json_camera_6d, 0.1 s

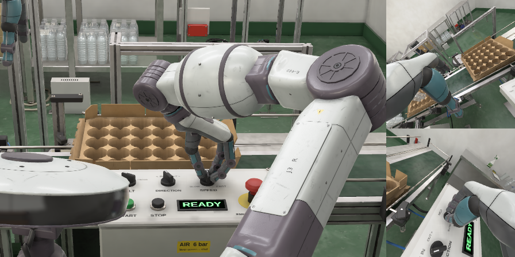R 33 96 1469, -3 89 46, 100 -1 10, 6, tips 22 45 153, 30 71 155, 6 72 155. L -378 -174 1355, -3 89 45, 7 45 -89, 119, tips 21 14 152, 30 -130 154, 6 -130 154. Camera 944, 3 -89 -45
{"right": {"position": [0.033, 0.096, 1.469], "rotation": [-0.091, -0.457, 0.885, 0.995, -0.013, 0.096], "gripper": 0.006, "thumb": [0.022, 0.045, 0.153], "index": [0.030, 0.071, 0.155], "middle": [0.006, 0.072, 0.155]}, "left": {"position": [-0.378, -0.174, 1.355], "rotation": [0.997, -0.002, 0.077, 0.070, 0.448, -0.891], "gripper": 0.119, "thumb": [0.021, 0.014, 0.152], "index": [0.030, -0.130, 0.154], "middle": [0.006, -0.130, 0.154]}}

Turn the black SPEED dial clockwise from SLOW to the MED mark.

{"right": {"position": [0.030, 0.084, 1.458], "rotation": [-0.187, -0.441, 0.878, 0.982, -0.057, 0.180], "gripper": 0.007, "thumb": [0.022, 0.045, 0.153], "index": [0.030, 0.070, 0.155], "middle": [0.006, 0.072, 0.154]}, "left": {"position": [-0.378, -0.174, 1.353], "rotation": [0.997, -0.002, 0.077, 0.070, 0.449, -0.891], "gripper": 0.119, "thumb": [0.021, 0.014, 0.152], "index": [0.030, -0.130, 0.154], "middle": [0.006, -0.130, 0.154]}}
